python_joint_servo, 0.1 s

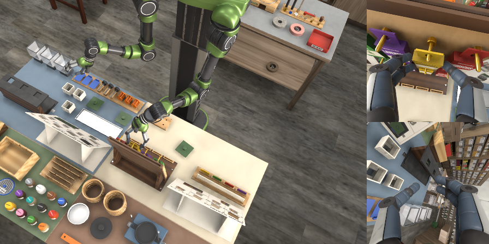R joints 40 -6 126 0 -100 0, 443 -527 1057, 66 -55 -50, 38 -32 86, 32, tips 0 -25 145, 12 23 146, -12 24 147. L joints -16 10 107 25 -70 100, 638 53 1053, 62 9 -78, 13 -99 -2, 56, tips 0 37 145, 12 -39 147, -12 -34 146. Torso joints 726. Base. Camera 1207 522 2602, -46 -18 -87, -48 87 8
right.servo_j([0.705, -0.099, 2.200, 0.006, -1.753, -0.006])
right.gripper.move(0.032)
right.move_thumb(0.000, -0.025, 0.145)
right.move_index(0.012, 0.023, 0.146)
right.move_middle(-0.012, 0.024, 0.147)
left.servo_j([-0.280, 0.176, 1.870, 0.429, -1.222, 1.744])
left.gripper.move(0.056)
left.move_thumb(0.000, 0.037, 0.145)
left.move_index(0.012, -0.039, 0.147)
left.move_middle(-0.012, -0.034, 0.146)
torso.move(0.726)
base.move(0.000, 0.000, 0.000)

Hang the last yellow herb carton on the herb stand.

right.move_thumb(0.000, -0.025, 0.146)
left.gripper.move(0.060)
left.move_thumb(0.000, 0.039, 0.145)
left.move_index(0.012, -0.039, 0.146)
left.move_middle(-0.012, -0.038, 0.146)
